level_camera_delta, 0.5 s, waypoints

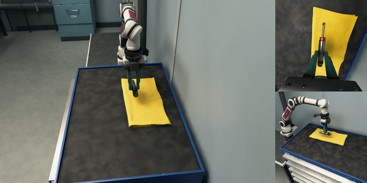R -18 555 762, 0 100 -4, 99 0 16, 21. Camera 1585, 0 61 80, 100 0 0

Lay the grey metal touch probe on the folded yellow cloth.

R542533470498500499490
